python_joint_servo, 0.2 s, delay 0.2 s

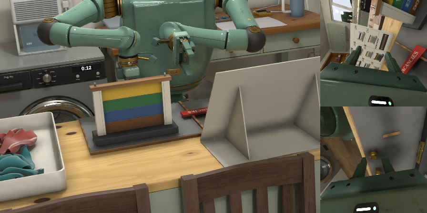R joints 87 45 -90 116 -133 104 -61, 422 -178 930, 0 0 -100, 99 17 0, 42. L joints 73 11 -86 117 59 -154 63, 505 21 1057, 94 16 -31, -31 -5 -95, 69. Torso joints 328. Camera 2184 -195 1550, -93 6 -35, 9 99 -7
right.servo_j([1.515, 0.783, -1.580, 2.025, -2.320, 1.815, -1.063])
right.gripper.move(0.042)
left.servo_j([1.276, 0.188, -1.496, 2.049, 1.034, -2.693, 1.092])
left.gripper.move(0.069)
torso.move(0.328)

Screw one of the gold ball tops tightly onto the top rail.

right.servo_j([1.464, 0.778, -1.599, 2.004, -2.352, 1.767, -1.049])
right.gripper.move(0.039)
